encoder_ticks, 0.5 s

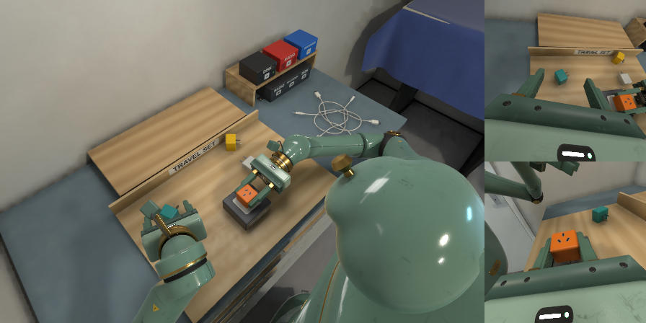R joints 34 59 -36 124 -71 44 -75, 425 -101 89, 14 97 -20, 99 -15 0, 43. L joints 63 27 -40 139 77 -126 88, 502 83 180, 74 -34 -57, -42 -91 0, 77. Torso joints 232. Base. Camera 207 201 737, 37 -48 -80, -78 -62 1
2430,2716,1633,3464,1241,2552,1198,43,2763,2355,1589,3632,2927,618,3044,77,232,0,0,2048

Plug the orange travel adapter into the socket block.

2418,2710,1631,3454,1242,2553,1174,34,2763,2355,1590,3630,2927,620,3042,77,231,0,0,2048
